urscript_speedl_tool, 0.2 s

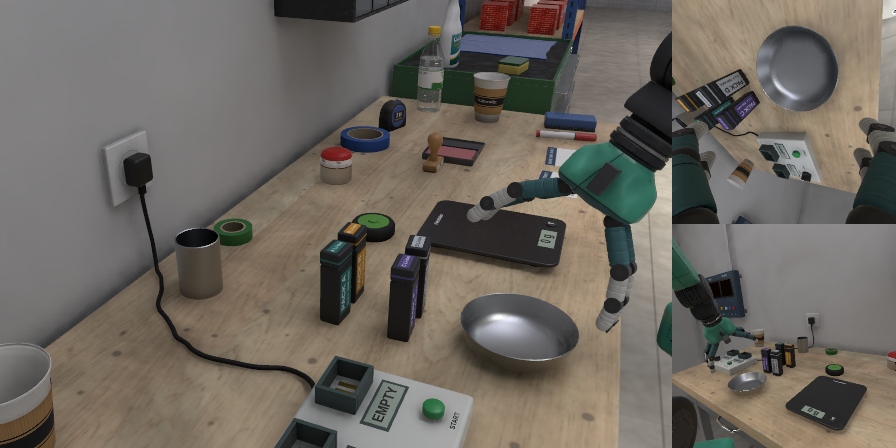R 226 348 602, -50 87 -1, 67 38 -64, 126, tips 18 -88 138, 18 87 138, -18 87 138, -18 -87 138. Camera 484, 1 44 90, 100 -1 0

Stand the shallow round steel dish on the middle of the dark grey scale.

speedl(in_tool([0.053, -0.026, 0.013, -0.18, 0.18, 1.41]), a=5)
rq_move(0)
set_thumb([0.000, 0.000, 0.000])
set_index([0.000, 0.000, 0.000])
set_middle([0.000, 0.000, 0.000])
set_ring([0.000, 0.000, 0.000])
